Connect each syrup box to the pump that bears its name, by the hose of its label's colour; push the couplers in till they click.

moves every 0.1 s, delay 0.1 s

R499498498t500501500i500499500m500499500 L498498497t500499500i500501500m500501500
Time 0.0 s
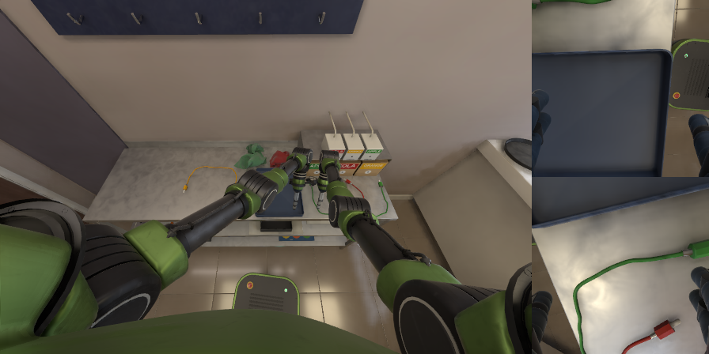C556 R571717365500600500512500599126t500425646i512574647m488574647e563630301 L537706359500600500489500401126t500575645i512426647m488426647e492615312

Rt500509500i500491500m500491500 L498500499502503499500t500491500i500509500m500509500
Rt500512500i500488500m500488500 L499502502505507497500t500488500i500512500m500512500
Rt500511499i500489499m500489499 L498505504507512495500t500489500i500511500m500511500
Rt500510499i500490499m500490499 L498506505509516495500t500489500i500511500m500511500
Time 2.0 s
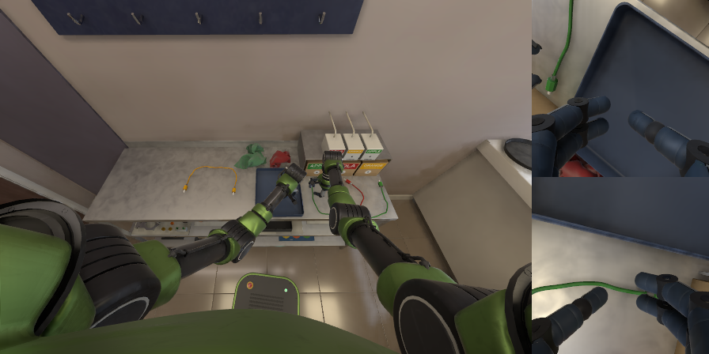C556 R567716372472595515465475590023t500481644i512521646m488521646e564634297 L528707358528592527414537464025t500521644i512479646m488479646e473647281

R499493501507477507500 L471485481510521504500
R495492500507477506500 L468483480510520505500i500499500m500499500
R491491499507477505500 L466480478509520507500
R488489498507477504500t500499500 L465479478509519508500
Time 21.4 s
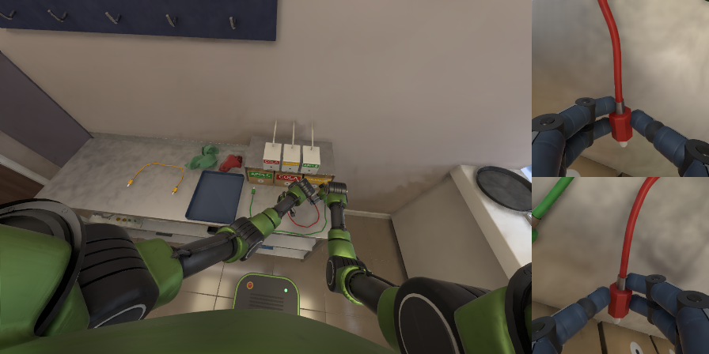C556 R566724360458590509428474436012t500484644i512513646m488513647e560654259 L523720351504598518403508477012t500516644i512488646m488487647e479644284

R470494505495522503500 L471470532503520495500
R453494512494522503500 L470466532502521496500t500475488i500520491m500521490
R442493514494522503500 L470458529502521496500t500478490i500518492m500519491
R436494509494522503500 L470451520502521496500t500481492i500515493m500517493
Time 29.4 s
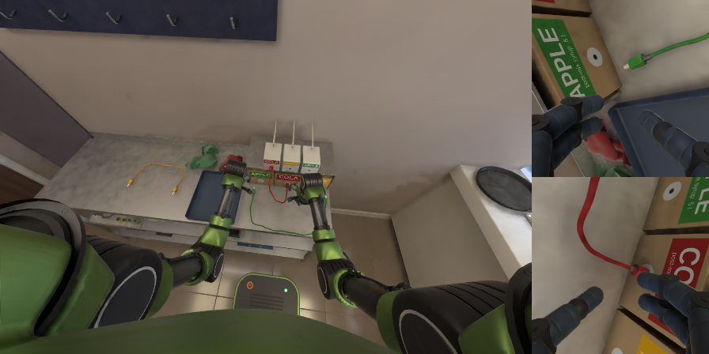C556 R536709361476581554475441577032t500475646i512524647m488524647e554655259 L469702371517584552452553431032t500525645i512476647m488476646e451655270

R498495494495524505500 L494507496498476490500
R497495494495524504500 L496505496498476490500
R497494495494524504500 L497502496498476490500
R497494495494524504500 L499500497498476490500
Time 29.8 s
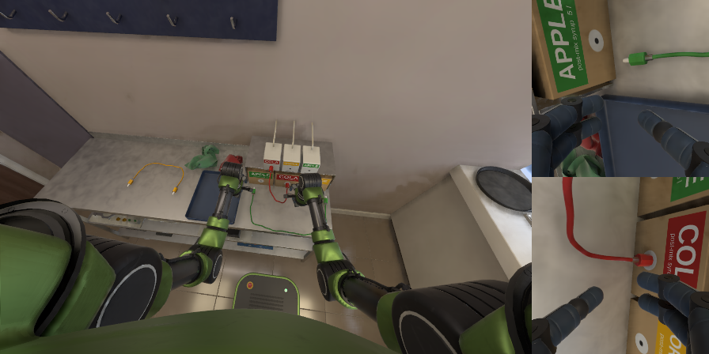C556 R536708360487583554500445584032t500475646i512524647m488524647e553655258 L467704370512583554478556420032t500525645i512476647m488476646e450655269

R497493496495525504500 L500498498498476490500
R498493496495525504500 L502497498497476490500
R498493496495525504500 L502496497497476490500
R500493496494524504500 L502496497496476491500
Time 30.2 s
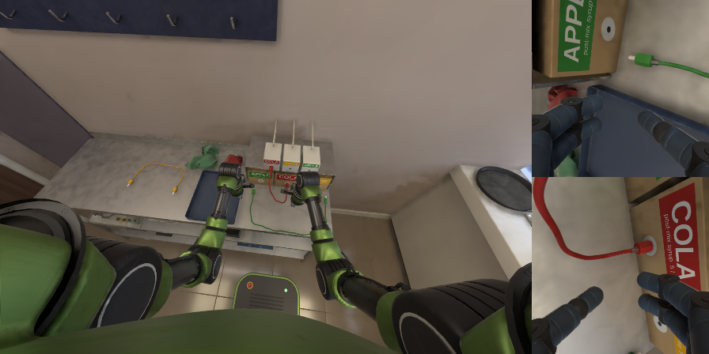C556 R535706359498586551525451583032t500475646i512524647m488524647e553654259 L468704370507583555506554416032t500525645i512476647m488476646e450655269

R500494496494524504500 L501496496496476491500
R501494496494524505500 L501495496495476491500
R501494496495525505500 L500494495495476491500
R501493496495525504500 L500493494494476492500
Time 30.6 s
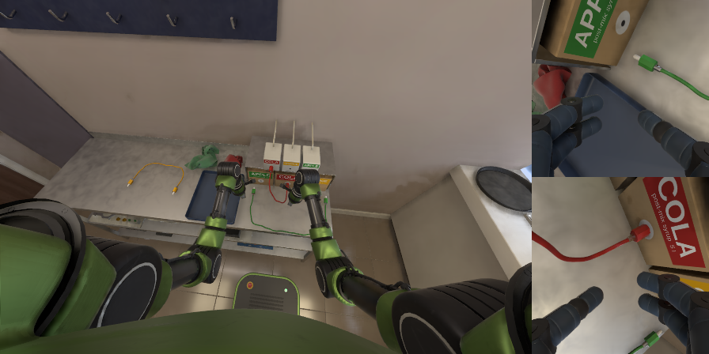C556 R536704358507589545549458576032t500475646i512524647m488524647e553654260 L468703369501586551533548419032t500525645i512476647m488476646e449655269

R501493497495524504500 L500493493493476492500
R501493497495524505500 L500492493492477493500
R501493498495524505500 L499492492492477493500
R501493498494524505500 L498492492491477494500
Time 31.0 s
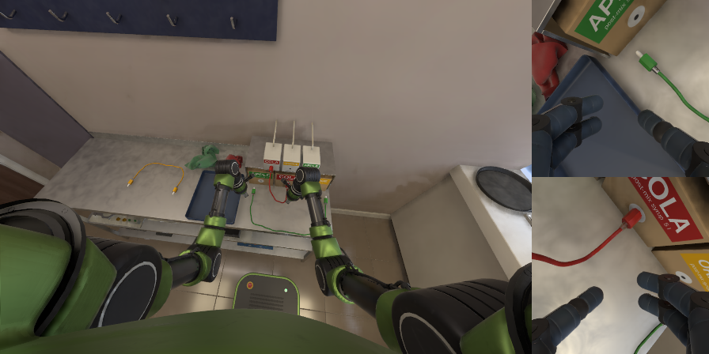C556 R536702357514592537570465562032t500475646i512524647m488524647e553654262 L468700367495590544557538427032t500525645i512476647m488476646e449655270

R500493496494524506500 L496492491491476495500
R499493494493524506500 L495493491491476495500
R497492492492524506500 L494494491491476496500
R496492490492523506500 L493495492491476496500
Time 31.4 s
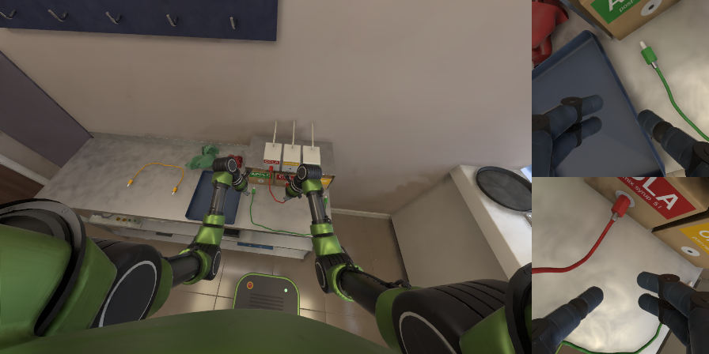C556 R536700355516595526586474544032t500475646i512524647m488524647e553653263 L466699364490594532577528442032t500525645i512476647m488476646e449655271

R495491488491523506500 L491496492492476497500
R495491486490522506500 L490498492492476497500
R494489483489522507500 L490499493493478498500
R493488480488521507500 L491500493494481498500
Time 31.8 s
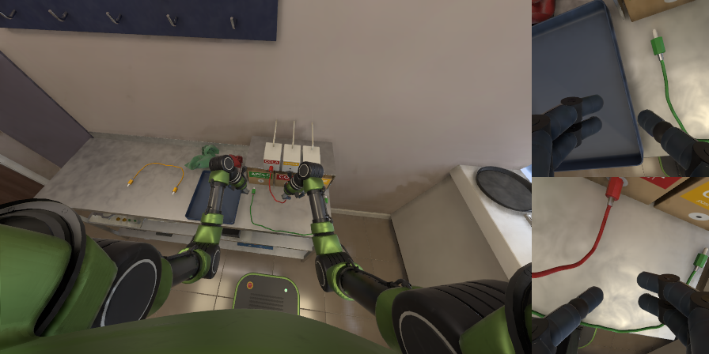C556 R534697351514598512596483523032t500475646i512524647m488524647e553653264 L463698361486597521590521462032t500525645i512476647m488476646e448655271

R492487476486521506500 L494500495496487499500
R491487474485519506500
R491488475487516505500
R493490479489512504500
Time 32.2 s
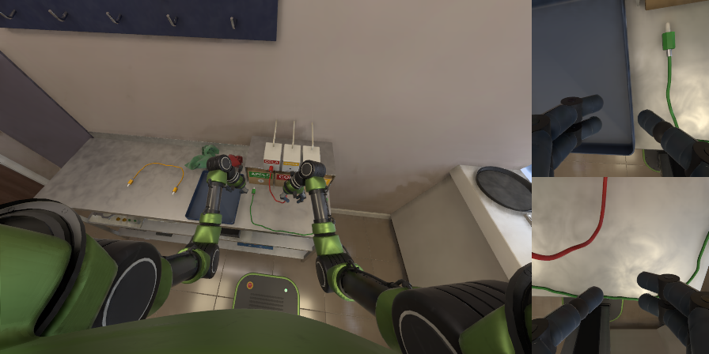C556 R531693343509599494600492504032t500475646i512524647m488524647e553653263 L461698360485598516594519472032t500525645i512476647m488476646e448655271

R495493485493508502500
hold
hold
hold
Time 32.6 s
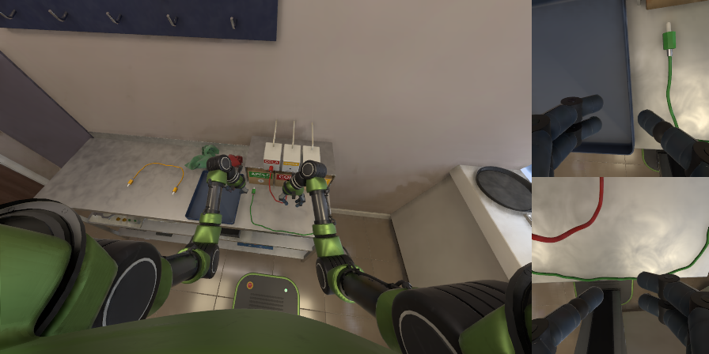C556 R530692340506599488600493497032t500475646i512524647m488524647e553654262 L461698360485598515594519472032t500525645i512476647m488476646e448655271

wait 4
R501500499
hold
hold
R501499499 B500501500
B500505500
B501511500
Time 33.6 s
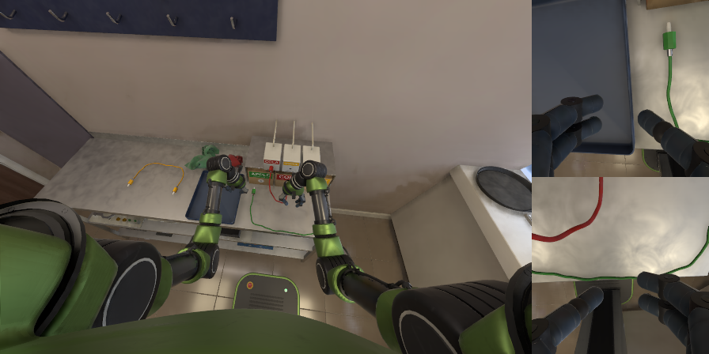C556 R530692340506599487600494497032t500475646i512524647m488524647e553654262 L461698360485598515594519472032t500525645i512476647m488476646e447655272

B501517500
B502522500
B502528499
B502533499
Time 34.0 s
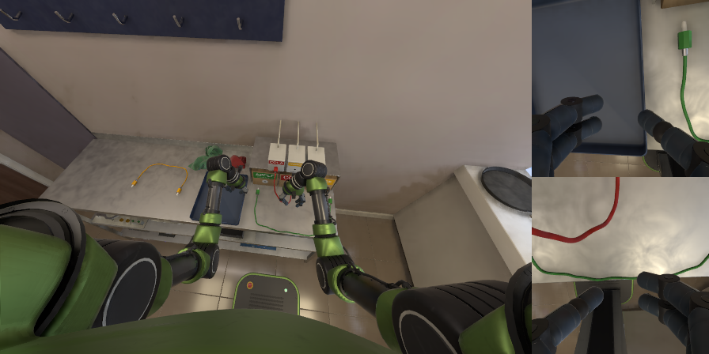C556 R530692340506599488600494497032t500475646i512524647m488524647e552654262 L461698361485598515594519472032t500525645i512476647m488476646e447655272

B502538500
B503542500
B503546499
B503551499
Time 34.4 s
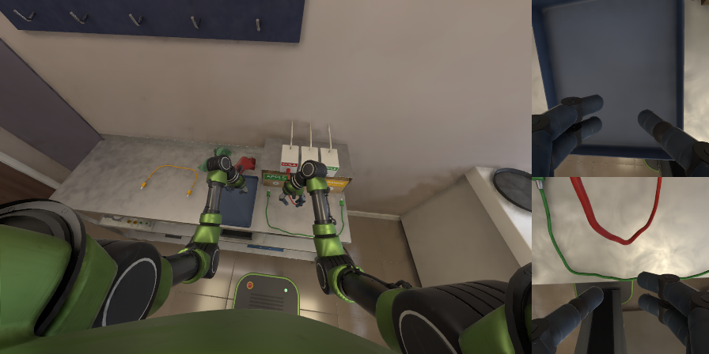C556 R530692340506599488600494497032t500475646i512524647m488524647e553654262 L461698360485598516594519472032t500525645i512476647m488476646e447655272

B504555499
B504557499
B504560500
B504563500
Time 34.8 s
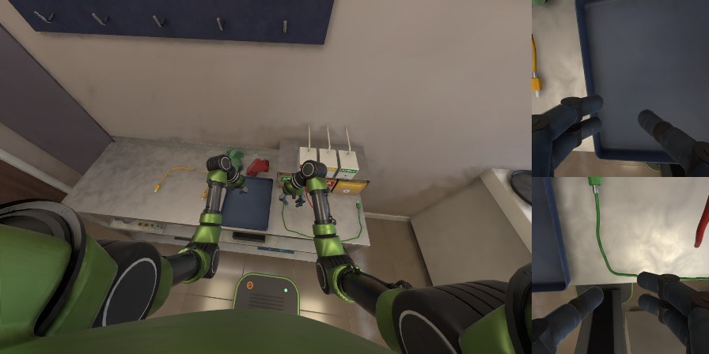C556 R530692340506599487600493497032t500475646i512524647m488524647e553654262 L461698360485598515594519472032t500525645i512476647m488476646e447655271

B504565499
B504566499
B505567499
B505567499
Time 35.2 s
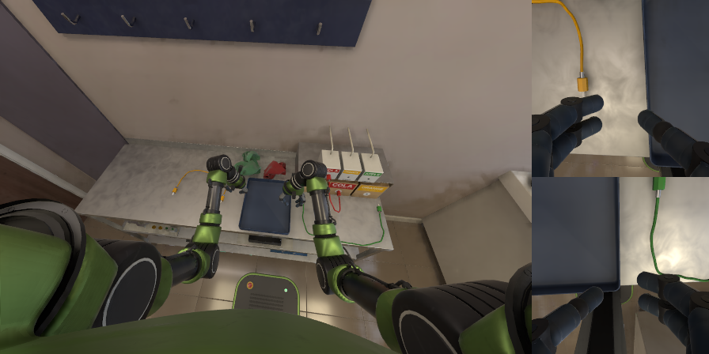C556 R530692340506599488600493497032t500475646i512524647m488524647e553654262 L461698360485598516594519472032t500525645i512476647m488476646e448655272

B505567499
B504567499
B504566499
B504564499
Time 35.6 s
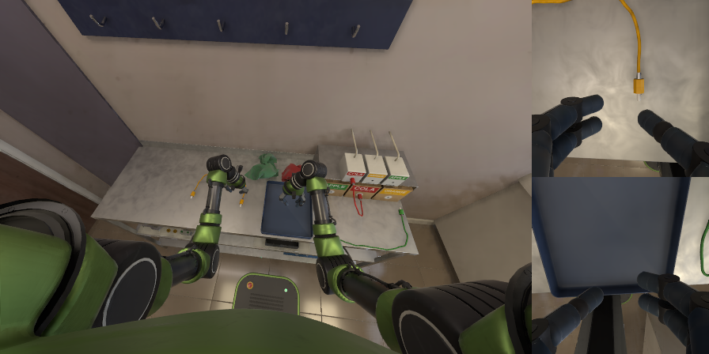C556 R530692340506599487600493497032t500475646i512524647m488524647e553654262 L461698360485598515594519472032t500525645i512476647m488476646e448655271

B504562499
B504560500
B504557500
B504554499
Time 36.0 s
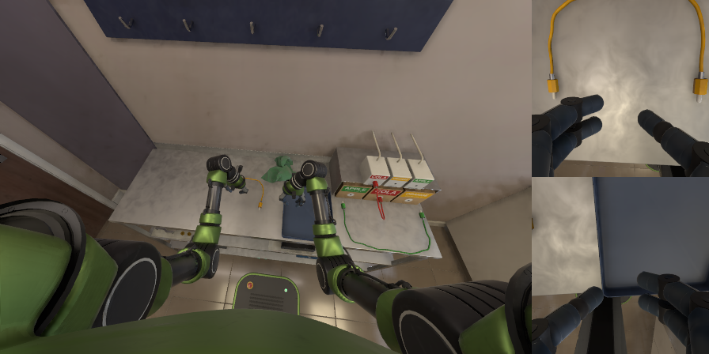C556 R531692340506599488600493497032t500475646i512524647m488524647e554654262 L462698360485598515594519472032t500525645i512476647m488476646e448655271

B503550499
B503546499
B503542500
B502537500
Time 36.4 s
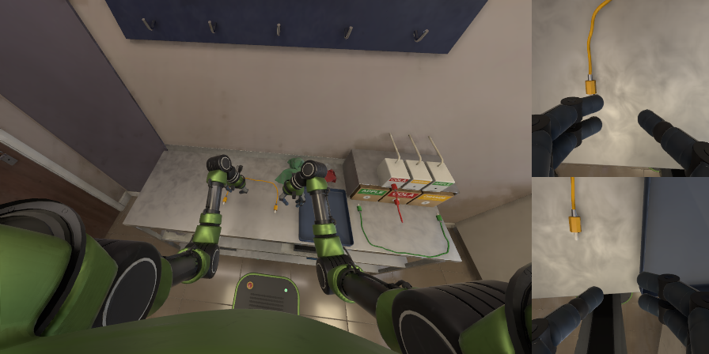C556 R531692340506599487600493497032t500475646i512524647m488524647e554654262 L462698360485598515594518472032t500525645i512476647m488476646e449655271

B502532499
B502527499
B502522500
B501516500
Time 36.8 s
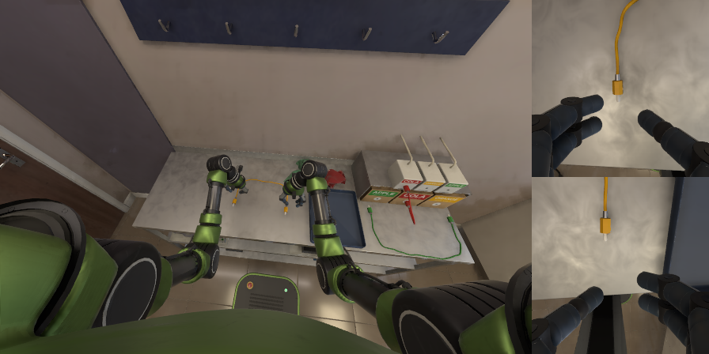C556 R531692340506599487600493497032t500475646i512524647m488524647e554654262 L462698360485598515594518472032t500525645i512476647m488476646e449655271

B501510500
hold
hold
hold
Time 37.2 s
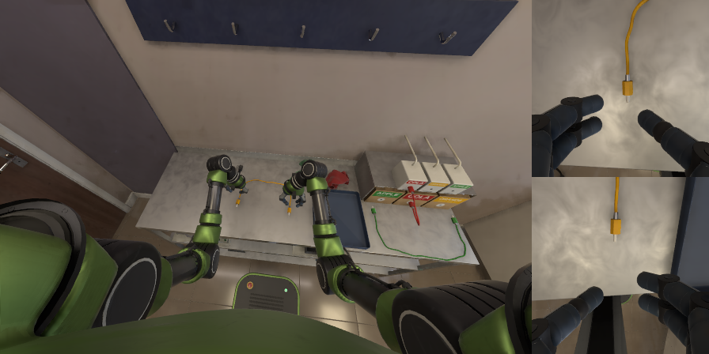C556 R531692340506599487600493497032t500475646i512524647m488524647e554654262 L462698360485598515594519472032t500525645i512476647m488476646e449655271

hold
hold
hold
R499509505 L499508502497501499500
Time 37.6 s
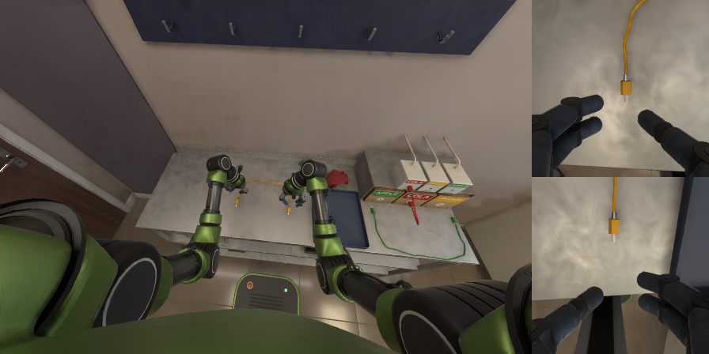C556 R530692340506599488600493497032t500475646i512524647m488524647e553654262 L461698360485598515594519472032t500525645i512476647m488476646e448655271

R501520511499499500500 L499516506492503499500
R502533524499497500500 L500524513486505499500
R502543534498496500500 L500529517482507498500
R502552536498496500500 L500536517481507498500
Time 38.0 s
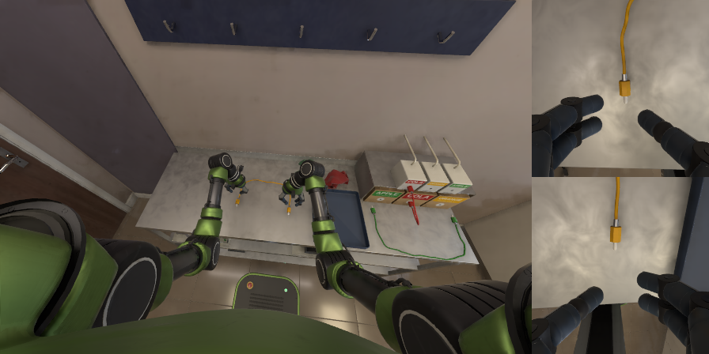C556 R531701347507599486600493500032t500475646i512524647m488524647e553652269 L461705364487599504593514465032t500525645i512476647m488476646e448652282

R502556531498497500500 L498541513483506498500
R502552518 L497541506488504499500
R503544506 L496537500
R503531499501499500500 L497527496
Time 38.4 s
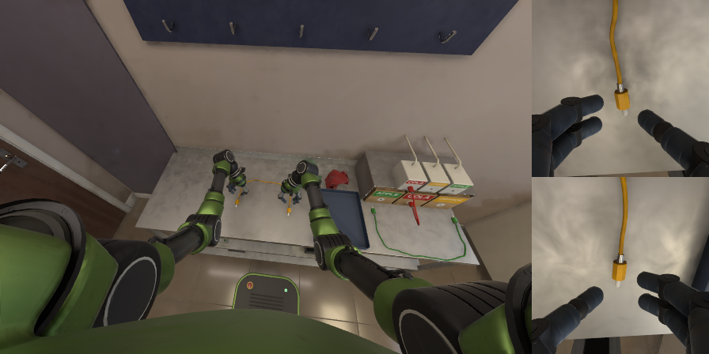C556 R531717353507598484600493502032t500475646i512524647m488524647e552648276 L460718366488599489591506459032t500525645i512476647m488476646e448645293

R502520497 L498518496
R502511498 L499510497
R501505499
hold
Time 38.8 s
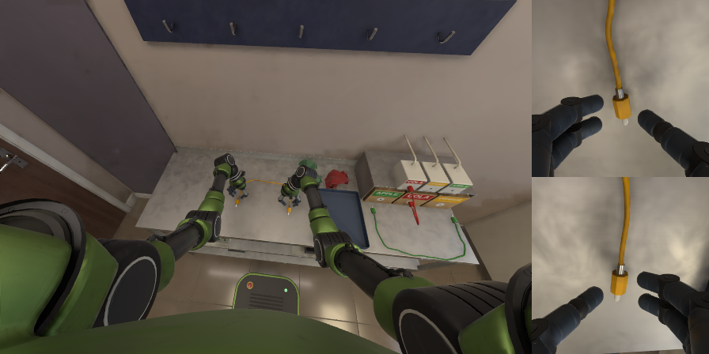C556 R532723354507599484600493503032t500475646i512524647m488524647e552647279 L460723366488599489591506459032t500525645i512476647m488476646e448645296

hold
hold
hold
hold
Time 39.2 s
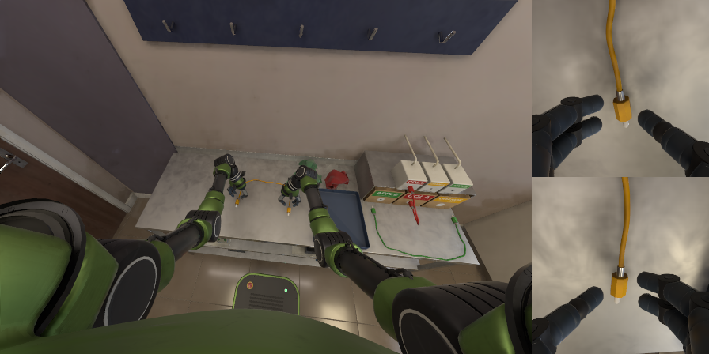C556 R532723353507599484600493503032t500475646i512524647m488524647e552647278 L460723366488599489591506459032t500525645i512476647m488476646e448645295

hold
L501499499
hold
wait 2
R500507496501499501500 L500506496500499500500
